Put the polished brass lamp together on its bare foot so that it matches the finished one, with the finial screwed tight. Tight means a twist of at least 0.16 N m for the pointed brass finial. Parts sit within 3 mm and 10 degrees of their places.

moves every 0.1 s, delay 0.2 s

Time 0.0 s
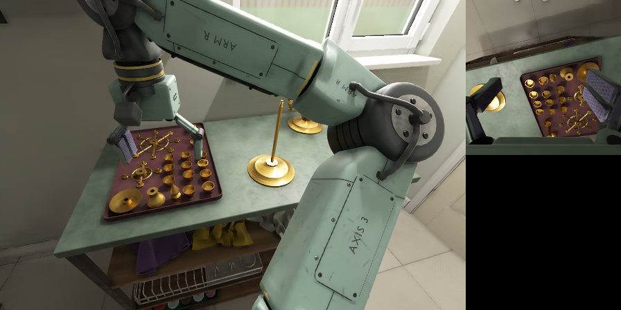C539 R467563324500600500400500499120e549537305

hold
R500497500
R500490500e500491500
R500482500e500482500
R500479500e501478500
R500482500e501480500
R500489500e501487500
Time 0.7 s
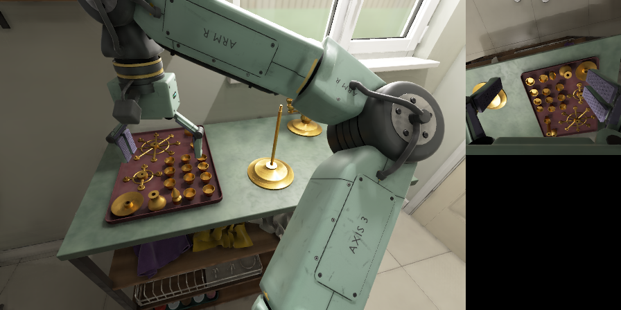C539 R467562324500600500400500499120e548538305

hold
hold
hold
hold
R512505506500510500500
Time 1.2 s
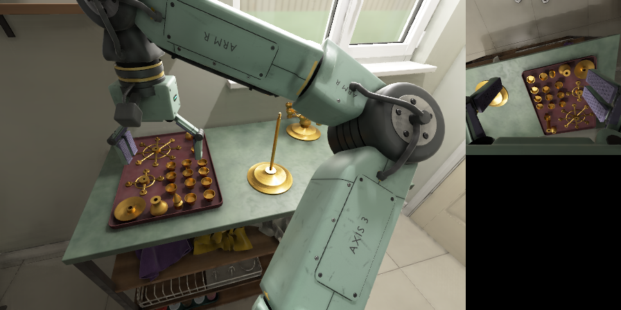C539 R467563324500600500400500499120e549537305

R526511514500522500500
R539517521500532500500
R545519524500537500500
R548520526500540500500e528503469
R545520524501538500500e522500471
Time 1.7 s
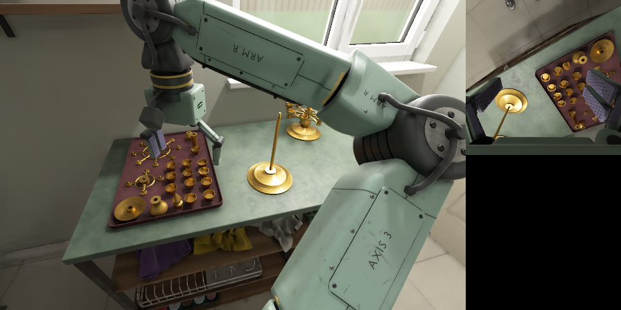C539 R482569332500600500409500541120e560539297

R538517520501532499500
R528512515500524499500
R515506509500513500500
hold
hold
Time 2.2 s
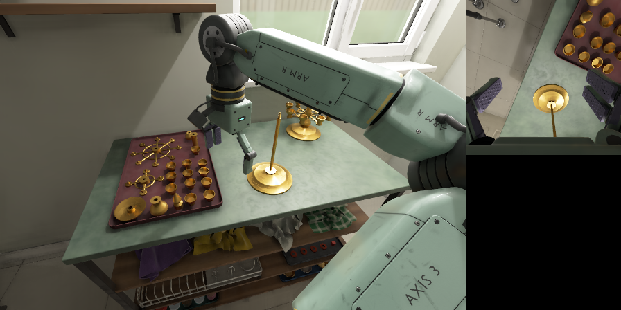C539 R500577341500600500441500581120e567540286

hold
R500500500
hold
B500502498
B501508493
B502517486
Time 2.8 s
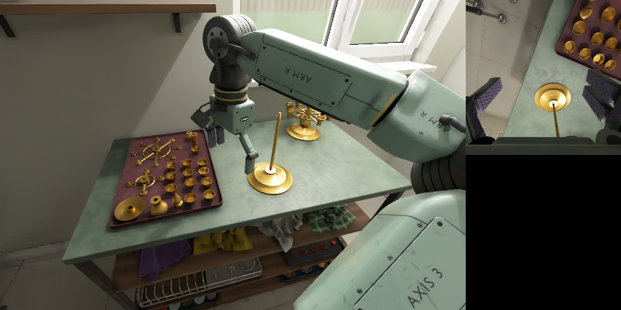C539 R500577341500600500441500581120e567540286

B503525480
B504531474
B504535470
B505537469
B505536470
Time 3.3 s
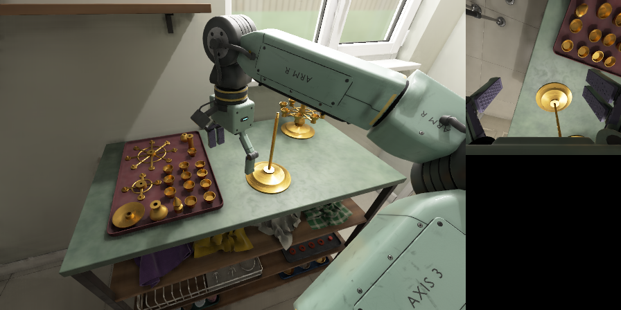C539 R500577341500600500441500581120e568540287

B504534472
B503528477
B503520482
B502512489
hold
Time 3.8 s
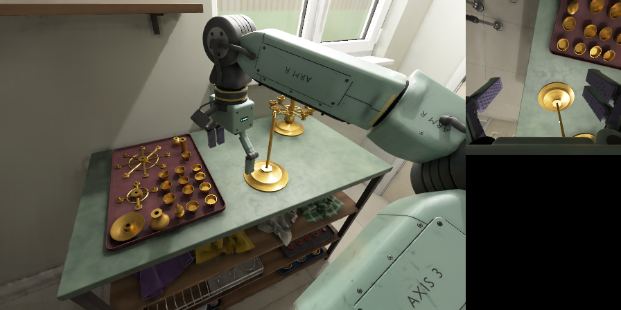C539 R500577341500600500441500581120e568540287

hold
hold
hold
hold
R485503496496503506460
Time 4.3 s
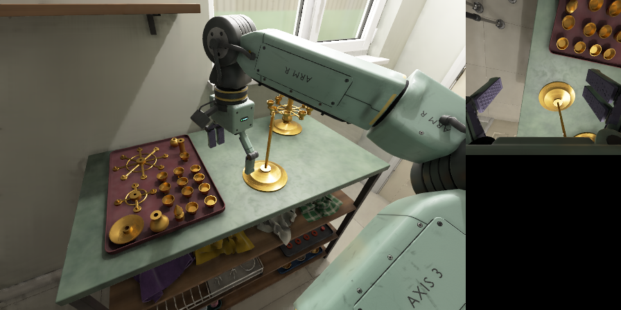C539 R500577341500600500441500581120e567540286

R470507493492507512460
R456511491489511518460e501528524
R447512489487513522460e503538527
R443513488487513525460e504536520
R443513487488514526460
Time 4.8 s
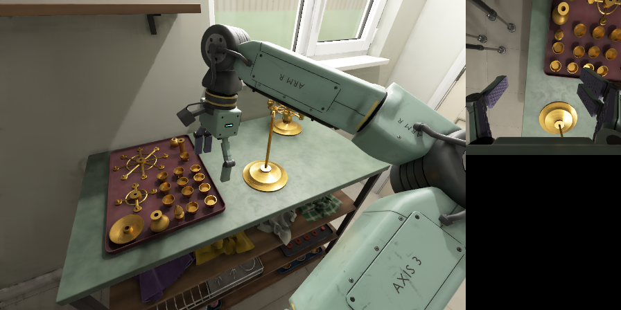C539 R486580338480597489451499587103e567545292

R443512487489514526460
R446511489491513526466
R455509491494511522500
R466506493496509517500
R482503496498505510500
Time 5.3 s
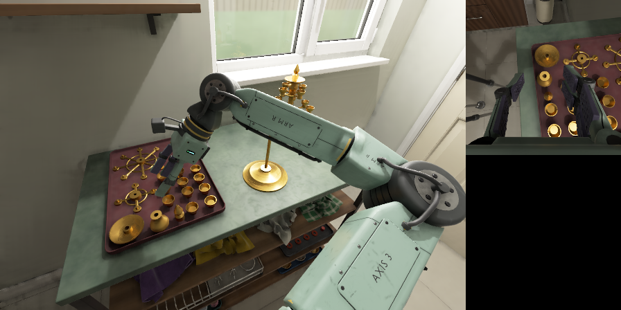C539 R456587332436575482473500596057e570565300

R494501499
hold
R500500500500500501500
hold
R500502500
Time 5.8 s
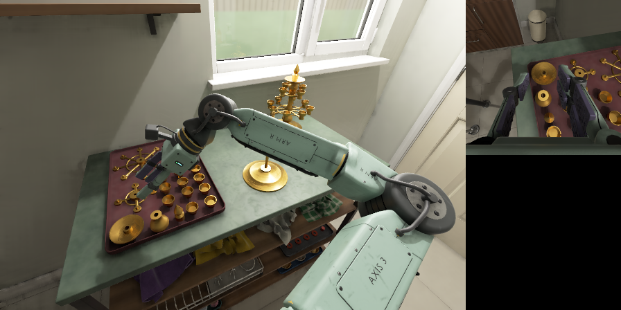C539 R449588331427566484479500598046e571572300

R500511500
R501523500
R501534500e505513496
R501541500
R501538500
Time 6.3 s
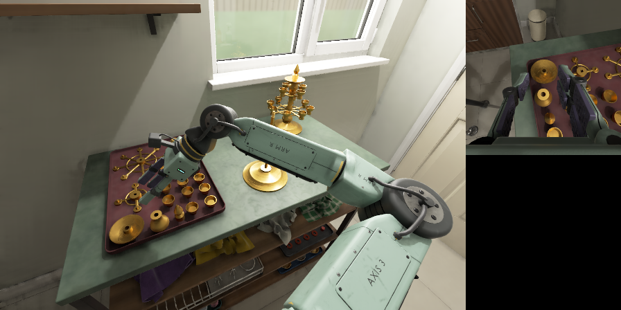C539 R449597330426566484479500598046e573576299

R501531500
R500524499
R500520500
R500518500
R500517500
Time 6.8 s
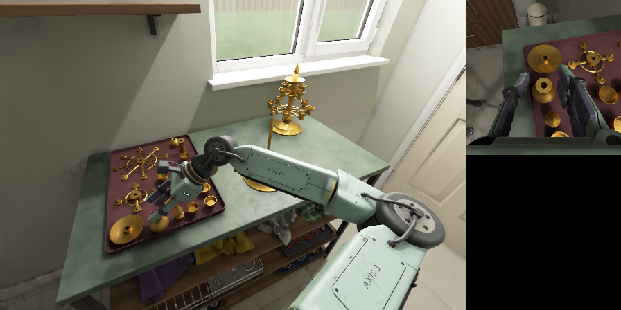C539 R449612330426566484479500598046e574583298

R500510500
hold
hold
R500500500500501500472
hold
R500500500500500500500
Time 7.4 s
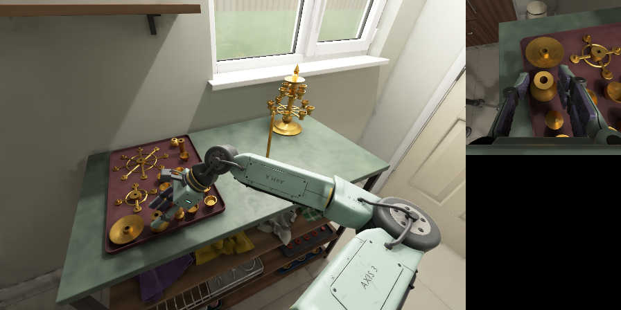C539 R449618330426566484479500598046e574586298

hold
hold
hold
R500499500
R500490500
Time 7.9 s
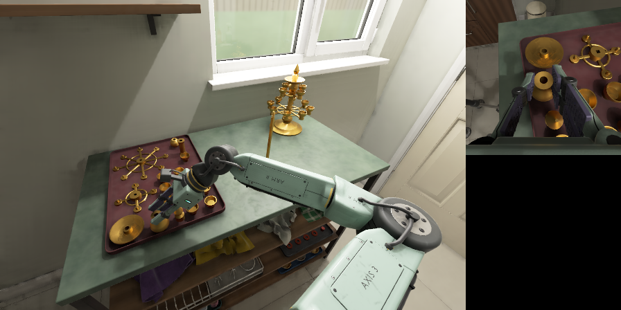C539 R449617331426566485480500598027e574586298

R500478500
R500466500
R500461500
R500465500
R500474500
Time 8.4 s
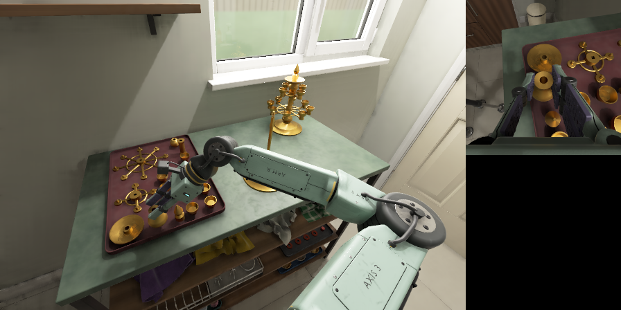C539 R450607330426566485480500598027e573580299

R500487500
hold
hold
hold
hold
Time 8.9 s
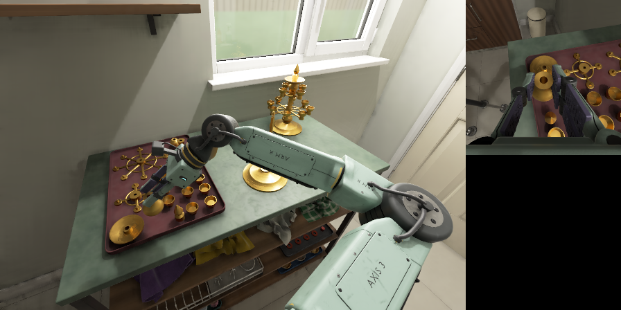C539 R450598330426566484479500598027e573577299

R510490506500505500500
R520480513500510500500
R530471520500514500500
R536467524500517500500
R538465525500518501500e514480467
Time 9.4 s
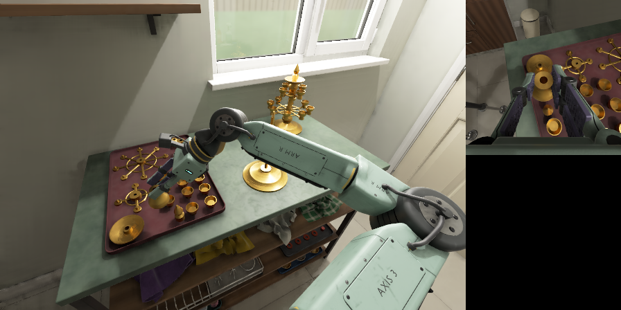C539 R455593334425566492489500599027e575575295

R538465525500518501500
R539466526500518500500
R540467526500519500500
R541467526501519500500
R541468526501519500500
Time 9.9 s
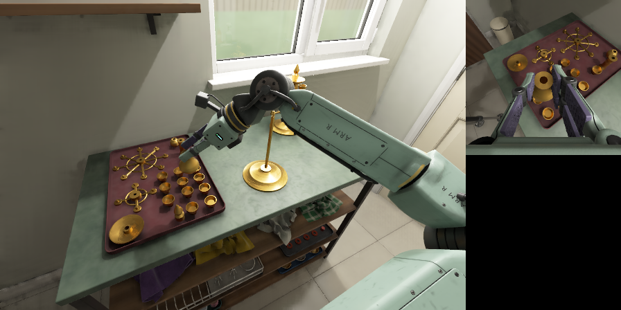C539 R476574347426566517522500597027e582565279

R541470527500520501500
R541472527500520501500
R543474527501520500500
R543477527501519500500
R545480528500520500500e497488492
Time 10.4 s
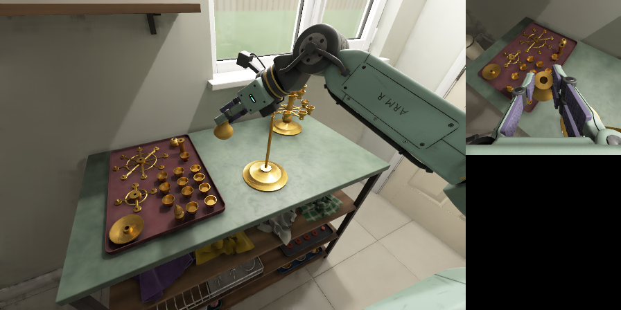C539 R498558362437565542555501583027e583555267

R545484528500520500500e498493497
R545489528500520500500e500500502
R544493527500520499500e499498502
R536497522500516499500
R527499517500512499500e498498501
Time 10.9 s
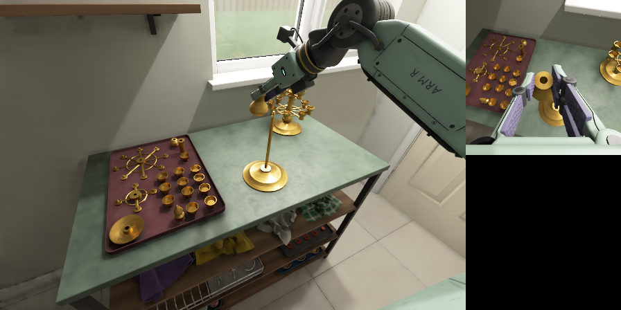C539 R523550376455565561581501558027e581550264

R514500508500507500500e500502502
R505501503
hold
hold
hold
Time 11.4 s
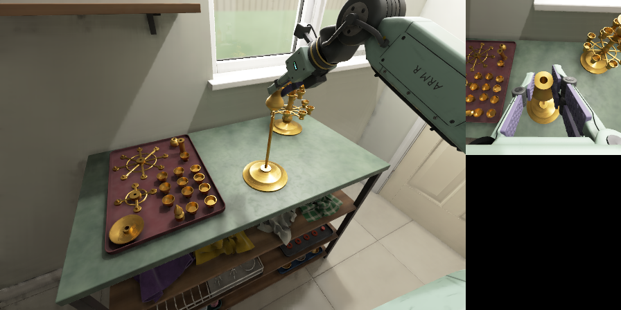C539 R532549382466566567589500545027e581549265

hold
R499501500501500499500
R499503500
R499506499
R500508499
R500509500
R500508500
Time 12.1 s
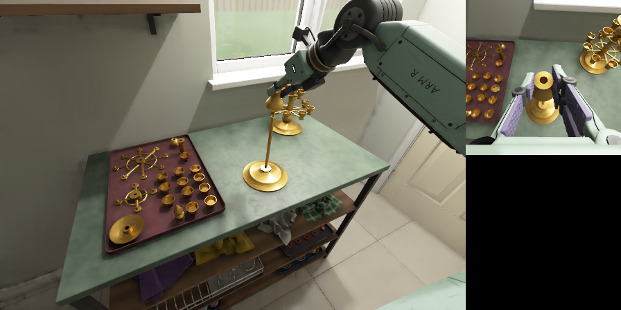C539 R532551382466565568589499545027e581549264

R500504500
R500501499
hold
hold
R500512500
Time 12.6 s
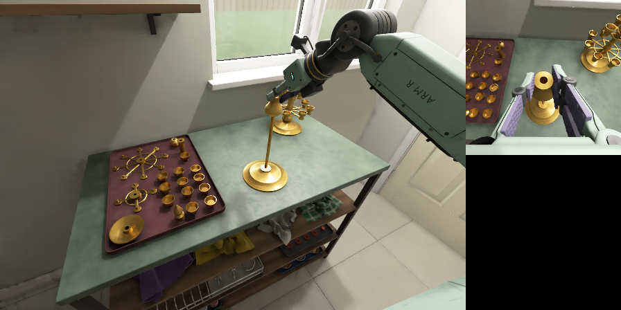C539 R532554382466565568589499545027e582551263

R500525500
R501533500
R500535500500499500500
R500536500
R500536500
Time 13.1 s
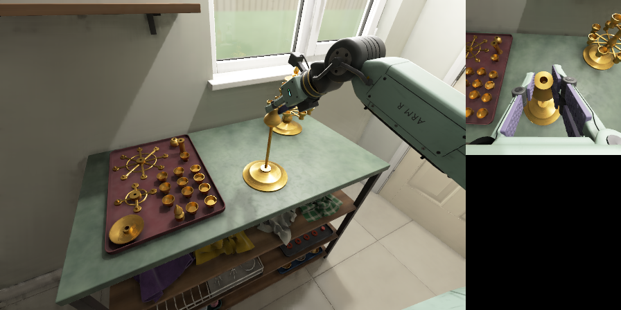C539 R532567382466565568589499545027e585557261

R500536499
R500535499
R500535500
R500536500
R500536499
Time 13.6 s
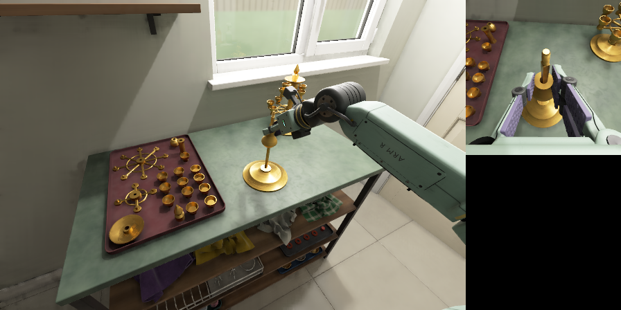C539 R532584382466565568589499546027e587564260

R500534499
R500533500
R500530500
R500521499
R500515499
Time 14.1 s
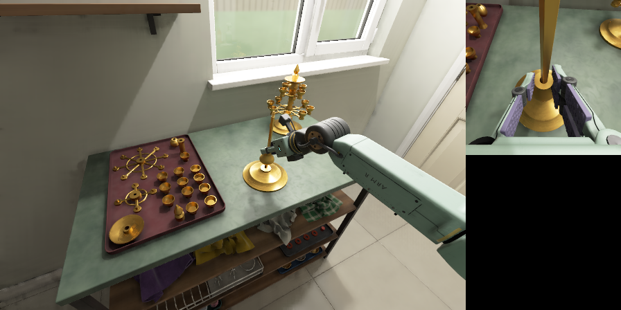C539 R532603382466565568589499546027e589572258

R500507500
hold
hold
R500501500499500500514
hold
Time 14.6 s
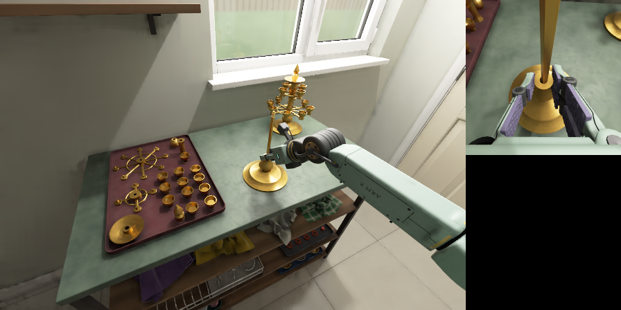C539 R532608382466565568589499546027e589575258

hold
hold
hold
hold
R502496495
R507489487
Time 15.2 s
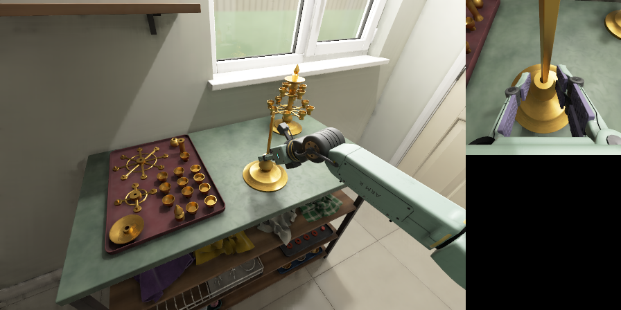C539 R532609382466566567589499546041e589575259

R510482479
R510479475500499499500
R501484472496494498500
R486493471491488495500
R470500473487482491500
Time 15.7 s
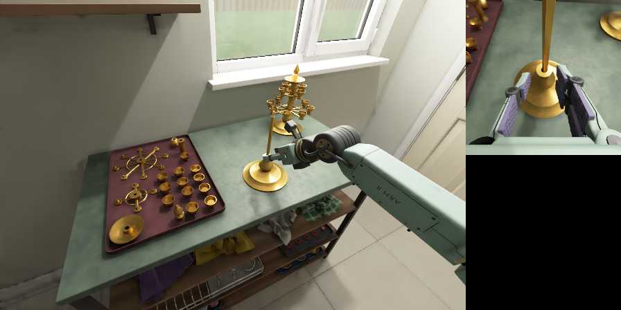C539 R536602374466566567589499546041e590573250

R457504477485477488500
R448505484485474487500
R446505492486474486500
R445505499488475485500
R447504505491476485500
